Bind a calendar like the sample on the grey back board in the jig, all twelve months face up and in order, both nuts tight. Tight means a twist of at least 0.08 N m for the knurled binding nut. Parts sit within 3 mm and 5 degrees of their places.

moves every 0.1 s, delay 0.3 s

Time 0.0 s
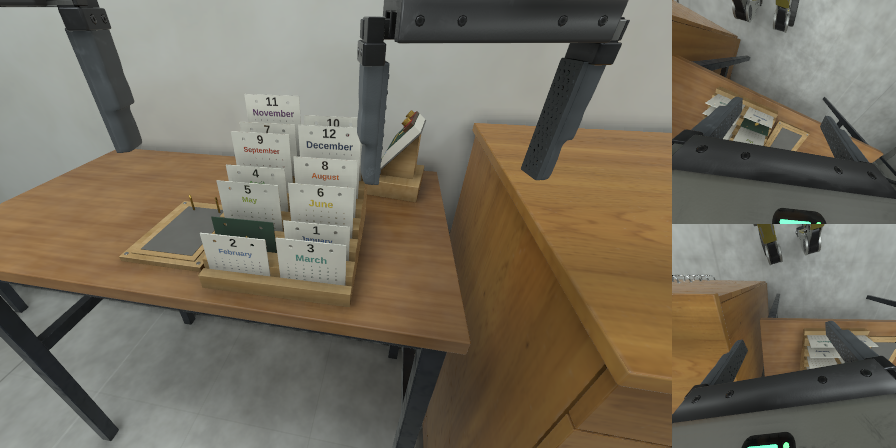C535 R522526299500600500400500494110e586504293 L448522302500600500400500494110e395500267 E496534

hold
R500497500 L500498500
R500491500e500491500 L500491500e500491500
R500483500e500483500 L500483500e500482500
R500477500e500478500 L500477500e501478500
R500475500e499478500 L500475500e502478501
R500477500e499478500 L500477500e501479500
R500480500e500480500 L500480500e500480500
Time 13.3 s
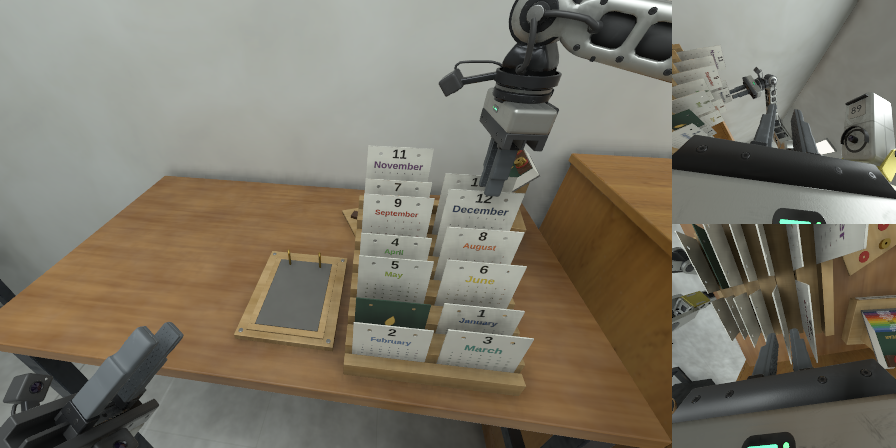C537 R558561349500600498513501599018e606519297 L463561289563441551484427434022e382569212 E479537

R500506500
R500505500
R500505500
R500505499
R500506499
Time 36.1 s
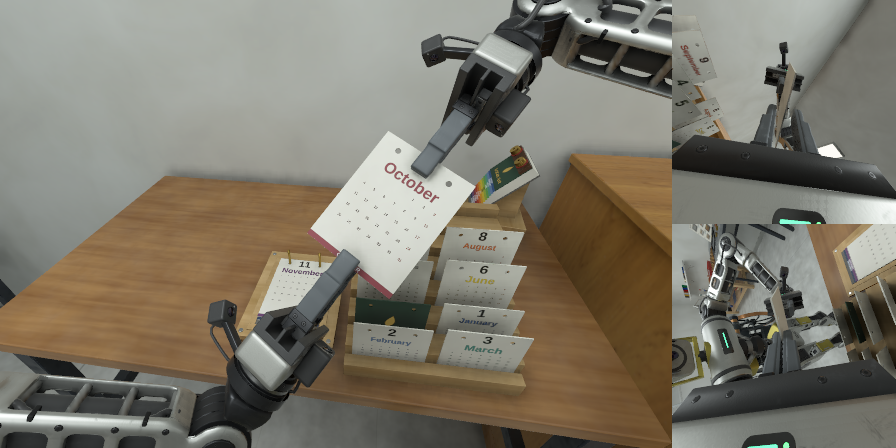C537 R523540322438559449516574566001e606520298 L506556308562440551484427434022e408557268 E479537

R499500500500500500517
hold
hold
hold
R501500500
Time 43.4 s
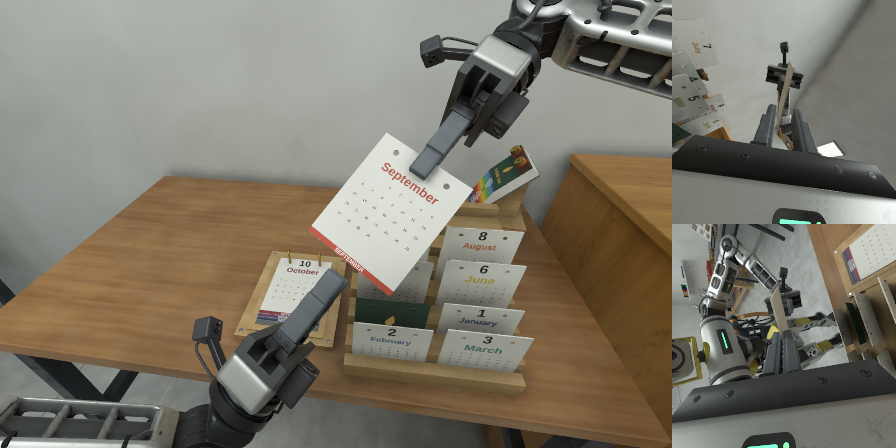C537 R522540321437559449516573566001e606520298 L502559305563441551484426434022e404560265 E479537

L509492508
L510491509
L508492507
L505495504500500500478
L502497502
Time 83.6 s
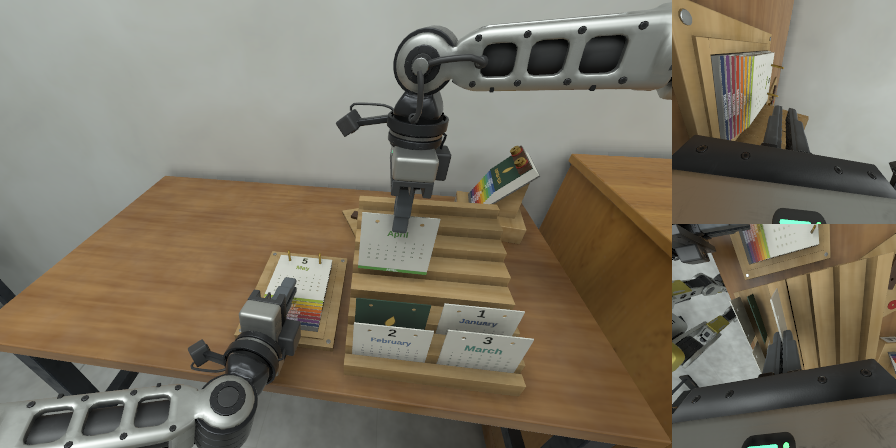C537 R524569337497600496514504599001e590509308 L483597337522511597504401511007e407568262 E479537

R497478487483507514500 L519467475521513499500
R497478487483507514500 L519467475521512499500
R497479487483508515500 L519468474520512499500
R497478487483508515500 L518468474520513499500
R497477488484507514500e512507492 L518469474521513498500e503491508
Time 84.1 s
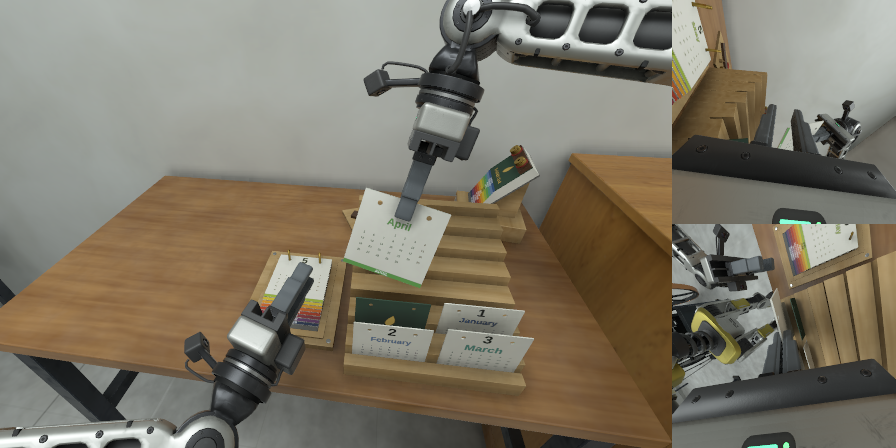C537 R522557328470591470521537591001e597513304 L492578324543475587500404472022e403567260 E479537

R497478488484507514500e511506492 L518470475520512498500e506490511
R497481491486506512500 L515474478517510499500
R499487494490504508500 L510482484512508500500
R499492496495502505500 L505490491507505500500
R499497498498501502500
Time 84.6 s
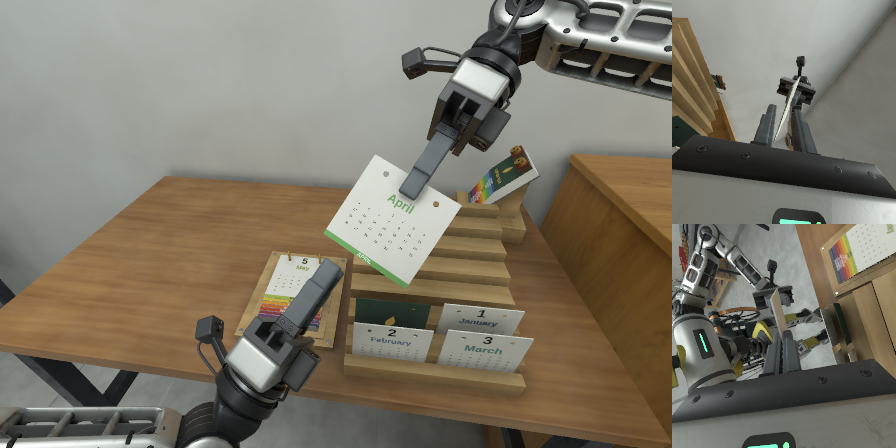C537 R520545321443566452518568571001e604518300 L502561310559446560488421440022e404564262 E479537

hold
L500500500
hold
L502498502
L505496504
L508493507
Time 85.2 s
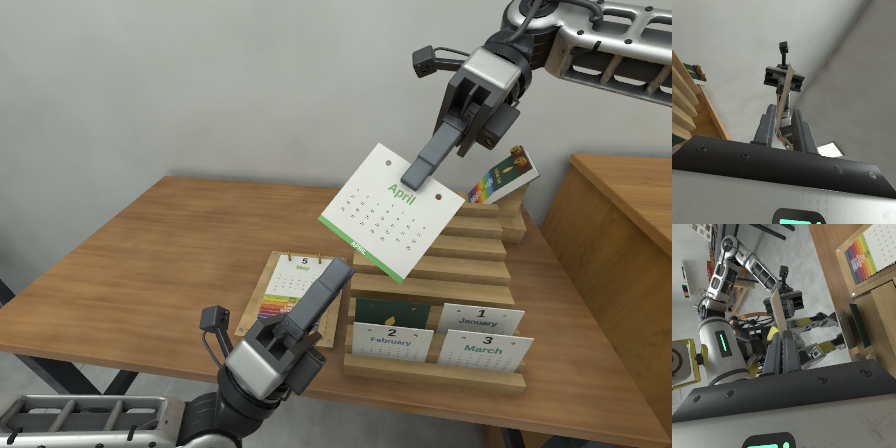C537 R520542320437559449516574566001e606520298 L504557307563441551484426434022e405562264 E479537

L510490509
L510490509
L508493506
L504496504500500500478
R500500500 Le502497503
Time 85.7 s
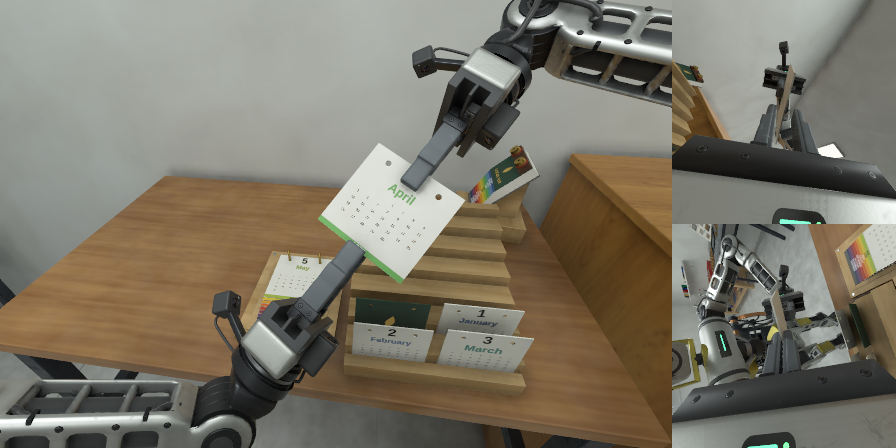C537 R520542320437559449516574566001e606520298 L508554310563441551484426434022e407561266 E479537

hold
L500500500
R500500500500500500517
R500500500
hold
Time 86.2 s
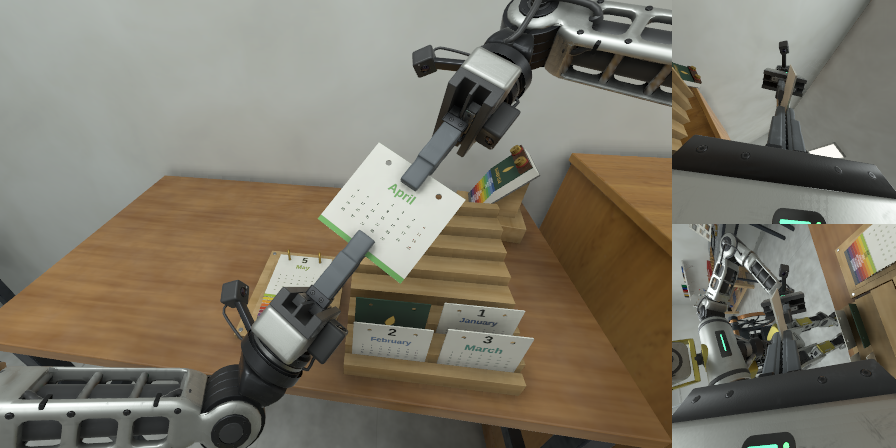C537 R520542320437559449516574566001e606520298 L510552312563441551484426434001e409560268 E479537

hold
R502498502 L498502500499499500500
R506495504 L495505500498498500500
R512497505503499498500 L491513506494496500500
R520503503506497495500 L485523515489493500500
R524516496510495491500 L481531523484489500500e495510491
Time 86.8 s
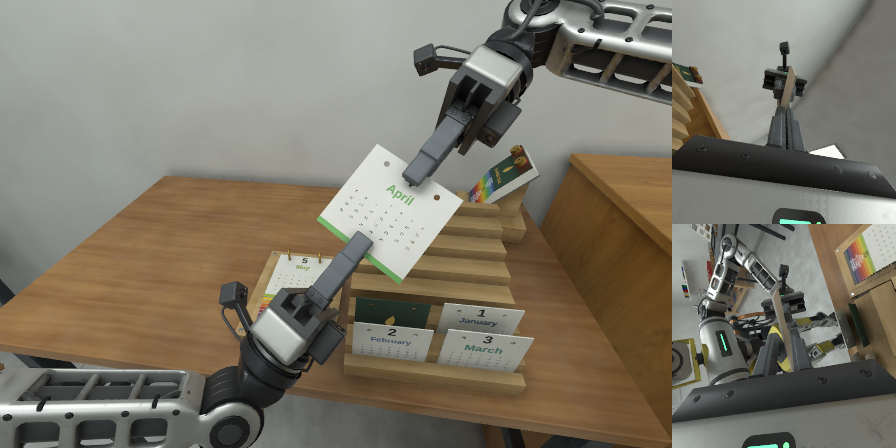C537 R521541320437559449516574566018e606519298 L509552312562441552485426435001e409560268 E479537

R525532488515493487500 L480533528480487500500
R525542483518492484500 L480535531478486501500
R525545482519492483500 L479537532478485501500
R525544482519491483500 L478537531478485500500e503506499
R526543482518491483500 L479536530479486500500
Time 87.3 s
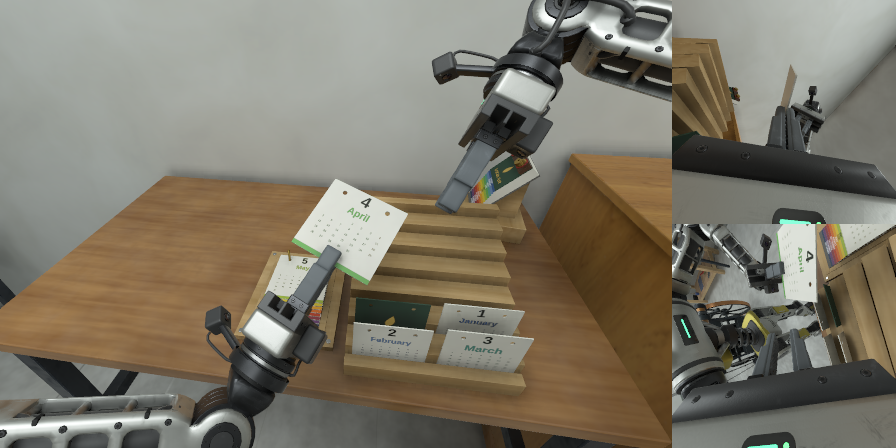C537 R532551318453577457520557580018e610521294 L500567323551460576495410456001e406565264 E479537

R526543483518492483500 L479536530479486501500
R525543484518492484500 L479538529478485501500
R521538489516493486500 L481535524481487500500
R516532498511495490500 L486531518486491500500
R510524505506497494500 L491524511491494500500
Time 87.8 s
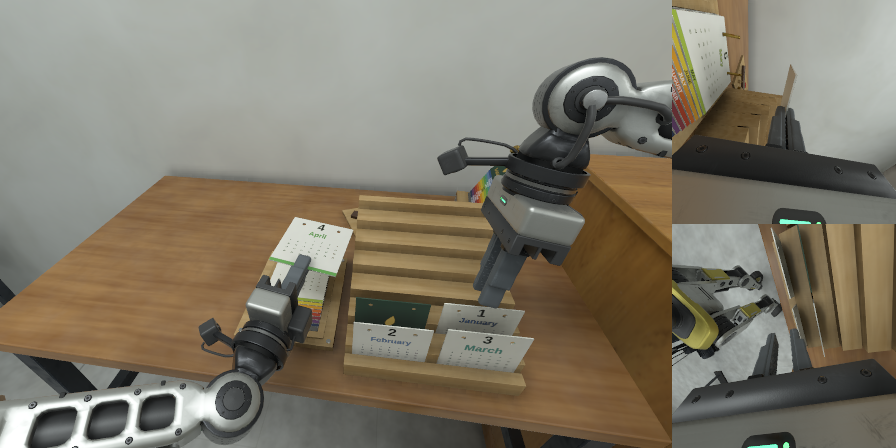C537 R546576308486598485518518597018e617530285 L488588340526496596503400495001e408568263 E479537

R505515508 L496514505495497500500
R502508506 L498507501
R501503503501500500500
hold
R500499500500500500500
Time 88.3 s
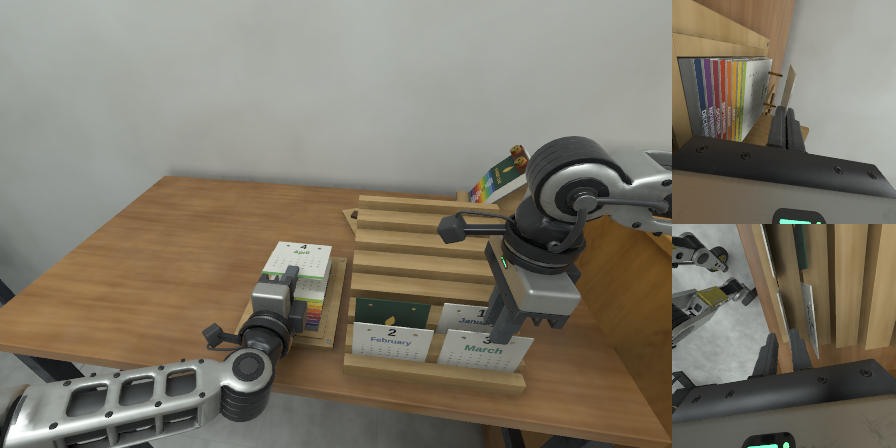C537 R553589308500600498513502599018e619534281 L482601347514515598502401515001e412570265 E479537

hold
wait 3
R500503500 L500501500
R500505500 L500502500
R500506500 L500503500
R500505500 L500504500
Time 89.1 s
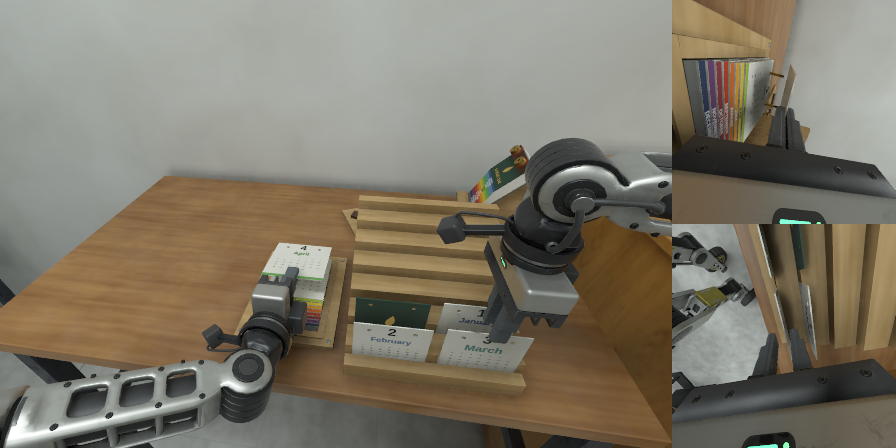C537 R553590309500600499513501599018e619534281 L482601347514515598502401515001e412570264 E479537

R500505500 L500504500
R500506500 L500503500
R500506500 L500503500
R500505500 L500503499
R500505500 L500503499
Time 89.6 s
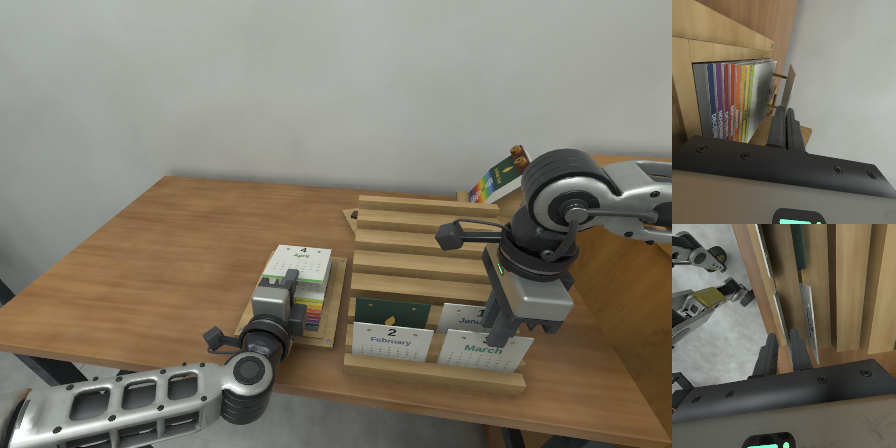C537 R553592309500600499513501599018e619534281 L482603347514515598502401515001e412571264 E479537

R500506500 L500503500
R500506500 L501504500498500500500
R500505500 L501504501495500501500
R500505500 L501506501493501501500e500489507
R500504500 L500504501495500501500e500488507
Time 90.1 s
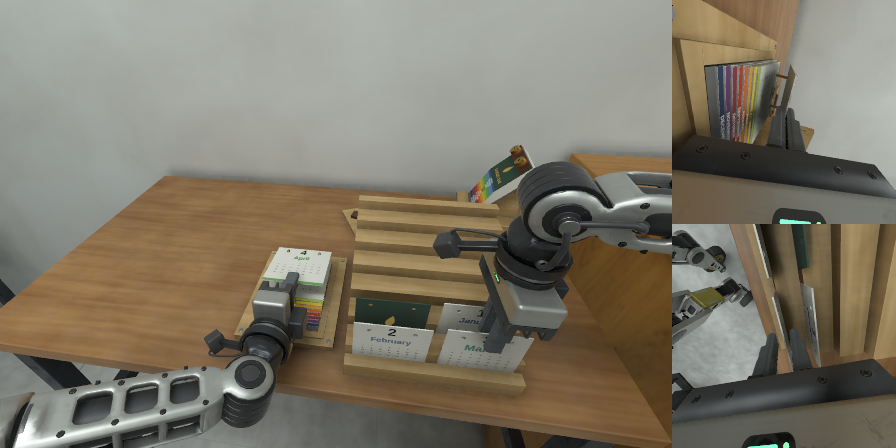C537 R553596309500600499513501599018e619534281 L482604347514515598502401515001e413572264 E479537

R500502500 L500502500497500500500
hold
hold
R500500500500500500482 L500500500500500500514
L500500500500500500508
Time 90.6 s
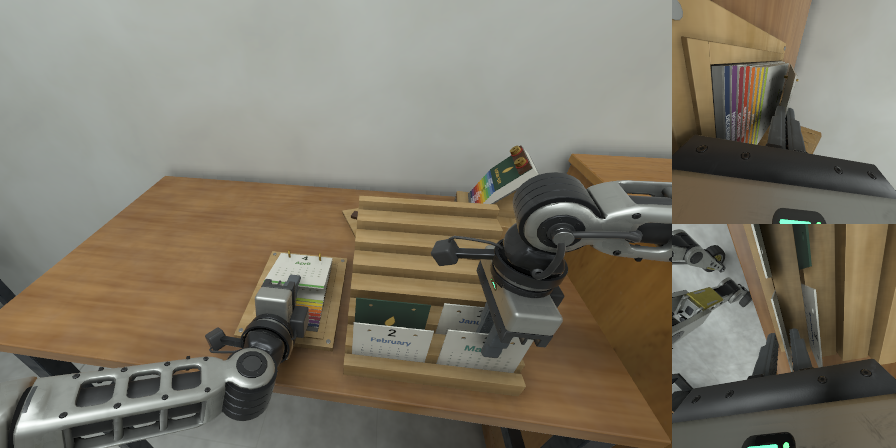C537 R553598309500600499513501599018e619535282 L483607347514523596503403523001e413569266 E479537

hold
hold
hold
R500495500 L499500498
R500489500 L499500495
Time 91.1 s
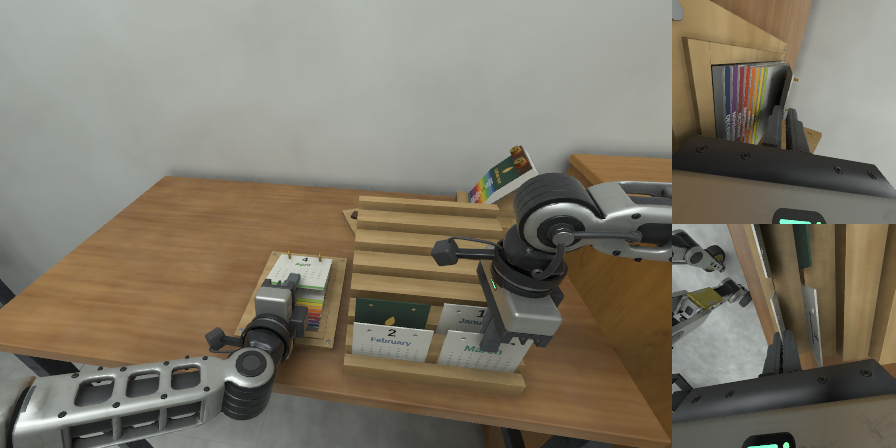C537 R553598309500600499513501599001e619535282 L483607347514524596503403523007e413569266 E479537

R500480500 L498497489501501500500
R499472500 L498491483503502500500
R495466497498501502500 L501479482508504500500
R491464494495502504500 L505468484513508499500
R485466498491504507500 L509463483517510499500
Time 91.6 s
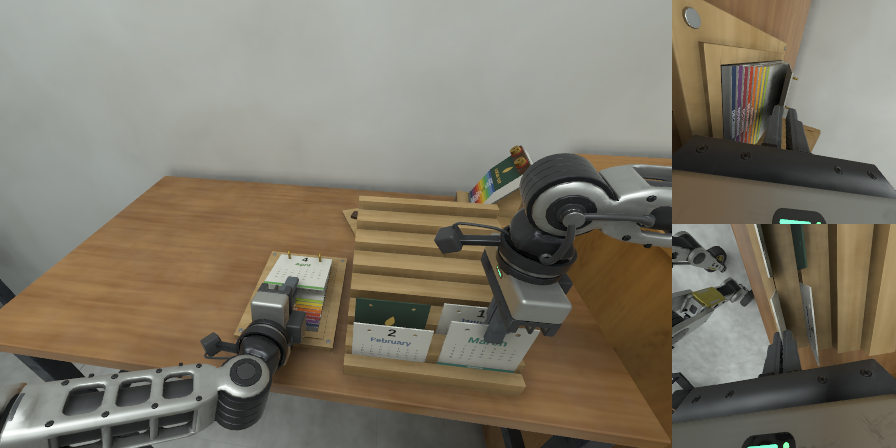C537 R553592309500600499513501599001e619534281 L482606343515522596503403522007e411569265 E479537

R479468504487506511500 L515463479520512499515
R475470508485507513500 L518465476521513499500
R473470510484507514500 L519467475520513499500
R473470511483507515500e489485514 L519468475520512499500
R473470512483507515500 L519468474521512499500e500496503
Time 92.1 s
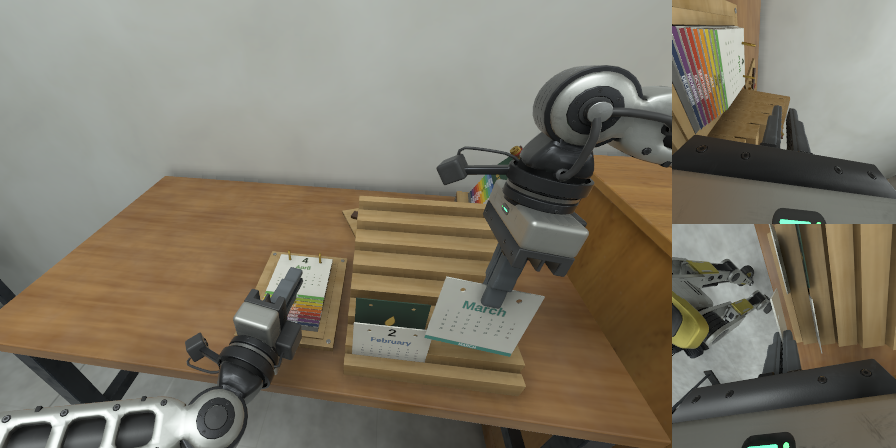C537 R545573309485598484519519596001e617530285 L487588333532494595503400492022e404567261 E479537

R473469512484508515500 L519468473521513499500
R473469511484508515500 L519468473521513498500
R474469511484507514500 L518469473520512498500
R475470510485507513500 L518470474519512499500e505489510
R481477508489506511500 L514477480515510500500
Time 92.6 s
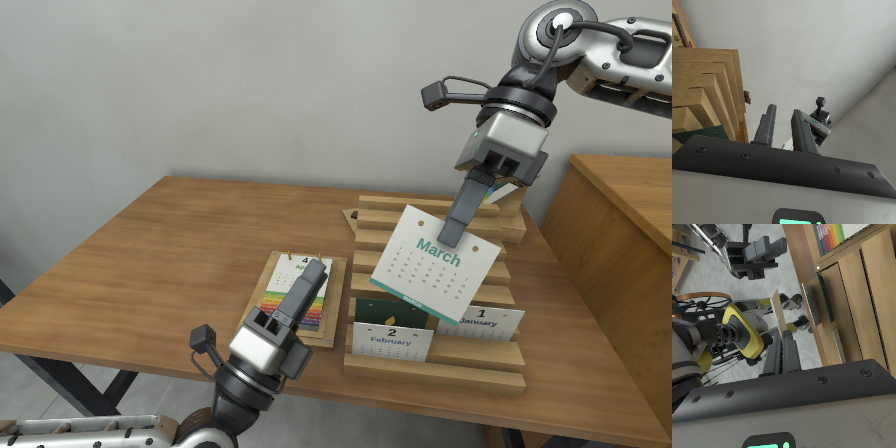C537 R530555315456580459521553582001e611523293 L497569318552460575495411455022e403566260 E479537

R488486506493504507500 L509485487510506500500
R494493502496502504500 L504493494505503499500
hold
R500500500 L500500500
hold
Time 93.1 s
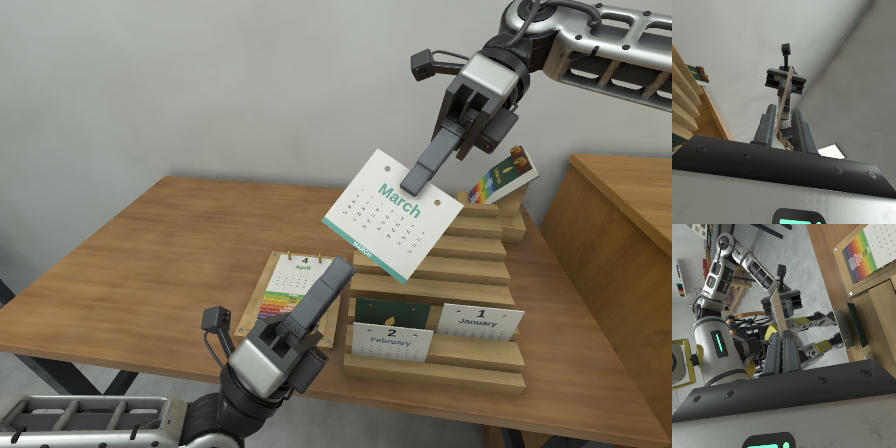C537 R520543319438560450516573567001e606521298 L505557307562441552484426434022e405562264 E479537

L500499500
L503497503
L506495506500500501500
L509492508
L510490510
L509492508
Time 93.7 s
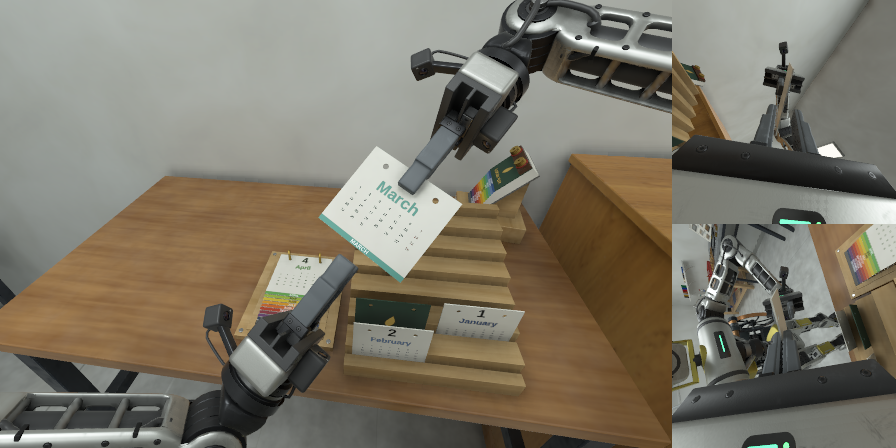C537 R519543319437559450516573566001e606521298 L505556308562440551484427434022e406562265 E479537

L506494505500500500478
L503497502
L501499501
hold
R500500500500500500517
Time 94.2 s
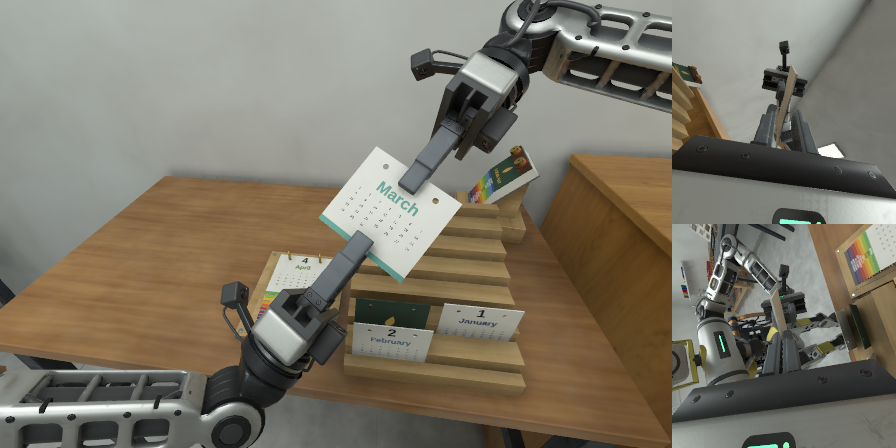C537 R519543319437559450516573566001e606521298 L510552312563441551484427434011e409561268 E479537

hold
hold
hold
hold
R503497503 L497503500499499500500
